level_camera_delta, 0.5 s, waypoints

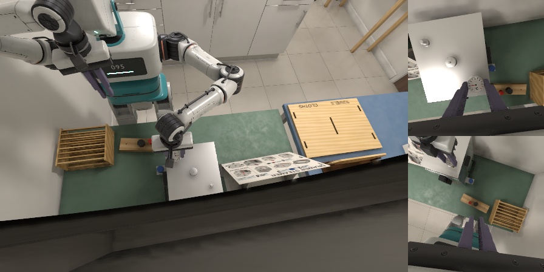R -279 556 377, 6 100 -7, -95 3 -32, 12. L -58 744 227, 0 100 0, -99 0 -15, 43. Base. Camera 1056, 7 92 39, 100 -8 0

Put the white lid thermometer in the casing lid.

R500500500 L500505500500500500490
